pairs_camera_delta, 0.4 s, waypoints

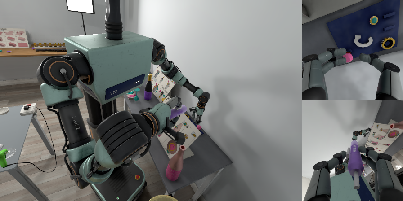R 76 35 440, 54 -12 83, -35 87 35, 27, tips 0 -22 146, 12 21 147, -12 22 147. L 361 164 1141, -11 79 60, -6 -61 79, 27, tips 0 23 129, 12 -22 131, -12 -22 131. Base. Camera 899, 10 -79 -60

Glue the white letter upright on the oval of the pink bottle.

R: position x=+1 y=+0 z=+0 rotation rx=+0.1 ry=-0.1 rz=+0.2 grip=-14 thumb thumb_x=+0 thumb_y=+4 thumb_z=-1 index index_x=+0 index_y=-4 index_z=-1 middle middle_x=+0 middle_y=-4 middle_z=-1 | L: position x=-16 y=+35 z=+51 rotation rx=-0.3 ry=-0.1 rz=-0.3 grip=-1 thumb thumb_x=+0 thumb_y=+0 thumb_z=+0 index index_x=+0 index_y=+0 index_z=+0 middle middle_x=+0 middle_y=-1 middle_z=-1 | base forward=+0 left=+0 turn_left=+0.0
